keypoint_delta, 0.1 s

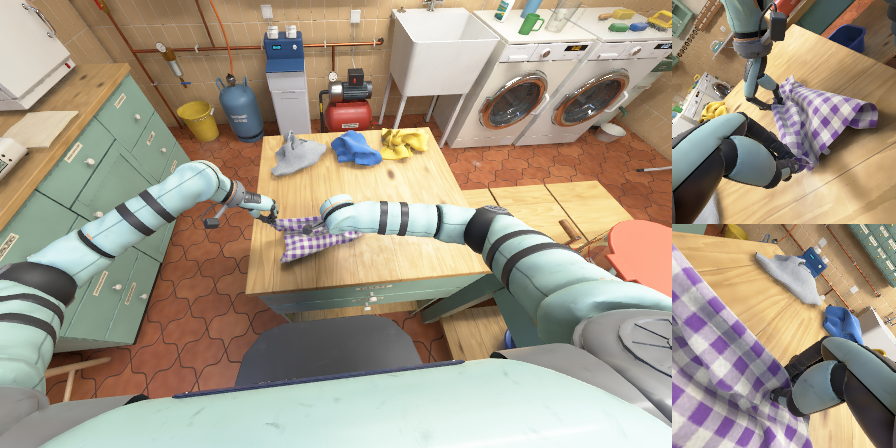R -11 573 367, 0 100 0, -10 0 99, 0, tips 11 37 102, 18 45 105, 4 45 105. L -182 523 336, 0 100 0, -96 0 -27, 0, tips 15 -40 102, 16 -48 106, 4 -37 101. Base. Head -6 54. Camera 1425, 1 85 53, 100 -1 0

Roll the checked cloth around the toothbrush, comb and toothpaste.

R500500500t505519491i499484492m500494497 L500500500t501483491i500520491m500500499
